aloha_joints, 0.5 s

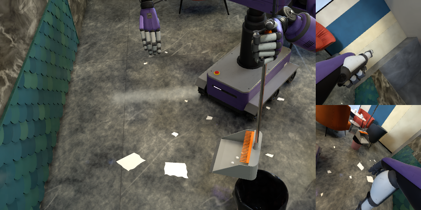R joints 56 81 -48 129 83 -51 -6, 613 -411 614, 0 0 -100, 64 76 0, 168, tips 26 -19 216, 37 182 218, 7 183 219, -22 184 213, -49 181 180. L joints 79 54 -37 111 11 -60 139, 1005 471 1188, 88 -48 3, -47 -87 -11, 0, tips 113 -167 140, 40 -77 102, 9 -76 102, -21 -73 100, -51 -83 110. Torso joints 169. Camera 2016 1059 1975, -49 -53 -69, -68 73 -8
[1.374, 0.943, -0.637, 1.940, 0.184, -1.039, 2.434, 0.00, 0.113, -0.167, 0.140, 0.040, -0.077, 0.102, 0.009, -0.076, 0.102, -0.021, -0.073, 0.100, -0.051, -0.083, 0.110, 0.978, 1.416, -0.846, 2.247, 1.451, -0.893, -0.106, 1.00, 0.026, -0.019, 0.216, 0.037, 0.182, 0.218, 0.007, 0.183, 0.219, -0.022, 0.184, 0.213, -0.049, 0.181, 0.180, 0.169]

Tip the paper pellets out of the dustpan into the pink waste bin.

[1.423, 1.016, -0.652, 1.797, 0.315, -0.917, 2.302, 0.00, 0.113, -0.167, 0.140, 0.040, -0.078, 0.100, 0.009, -0.077, 0.100, -0.021, -0.073, 0.098, -0.051, -0.083, 0.110, 0.980, 1.416, -0.845, 2.248, 1.452, -0.896, -0.105, 1.00, 0.026, -0.018, 0.216, 0.037, 0.182, 0.218, 0.007, 0.183, 0.219, -0.022, 0.184, 0.213, -0.049, 0.181, 0.180, 0.169]
